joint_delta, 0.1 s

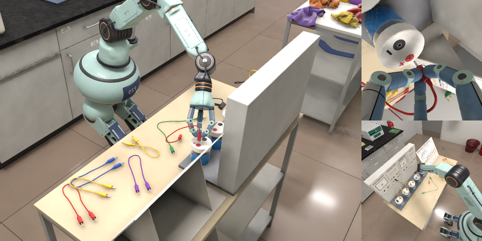R joints 22 36 79 -53 35 81, 591 -376 145, 26 -65 -71, 35 -63 70, 6, tips 0 -8 143, 12 4 144, -11 4 145. Torso joints 205. Base. Camera 1004 -1303 984, -37 70 -61, 88 48 2

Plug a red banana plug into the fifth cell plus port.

R506501490543501459494t500502500i492498497m509498496 B500500500
